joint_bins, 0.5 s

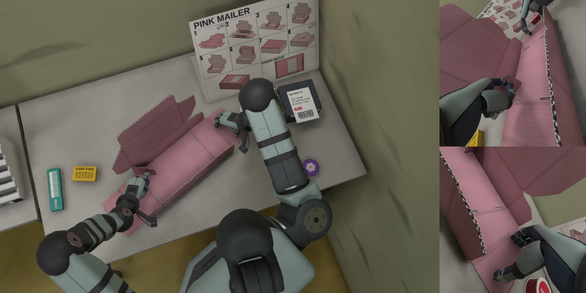R joints 119 13 -30 117 -47 24 -46, 443 -308 814, 0 2 -100, 96 27 1, 65, tips 8 1 104, 17 80 105, 3 77 104, -11 80 102. L joints 117 8 18 115 -16 25 -55, 464 31 831, 10 -11 -99, -66 74 -15, 0, tips 27 -66 79, 24 -92 102, 5 -34 53, -8 -32 49. Torso joints 713. Base. Camera 75 55 2143, 24 -22 -95, -66 -75 0

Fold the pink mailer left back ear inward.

128 128 128 128 128 128 128 212 128 128 128 128 128 128 128 128 128 128 128 128 121 156 102 124 81 96 66 0 128 128 128 128 128 128 128 128 128 128 128 128 128 128 128 128
